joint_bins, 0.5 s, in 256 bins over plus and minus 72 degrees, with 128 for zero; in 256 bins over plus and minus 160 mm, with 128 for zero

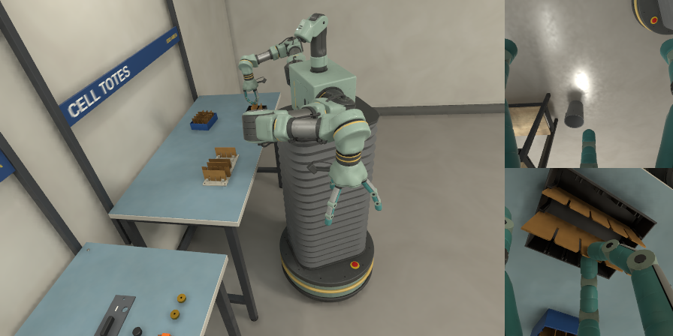R joints 84 113 -94 109 -119 98 85, 191 -604 101, -3 4 -100, 49 87 2, 51, tips 0 -87 145, 9 2 144, -4 3 144. L joints 106 19 68 110 26 124 93, 195 576 303, 0 0 -100, 0 -100 0, 142, tips 0 82 147, 71 -41 147, -71 -41 147. Torso joints 403. Base. Camera 515 1156 934, -11 -80 -59, -96 24 -14

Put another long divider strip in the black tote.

129 126 117 125 130 116 132 85 128 128 128 128 128 128 128 128 128 128 128 128 128 128 128 128 255 128 128 128 128 128 128 128 128 128 128 128 128 128
